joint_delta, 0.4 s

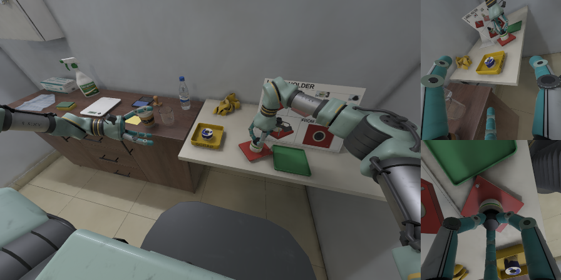R joints 89 16 -91 68 -124 107 74, 600 -83 78, 0 0 -100, -57 82 0, 22, tips 0 -19 145, 17 9 145, -16 9 145. L joints -33 112 -10 99 17 59 120, 464 371 161, 50 -81 -30, -85 -53 1, 142, tips 0 82 147, 71 -41 147, -71 -41 147. Torso joints 329. Base. Camera 106 22 545, 67 17 -72, 25 -97 0

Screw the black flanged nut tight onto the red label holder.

R493501530505466536683485t500525485i469482476m532483475 L508501494502500501501500 T498 B500500500
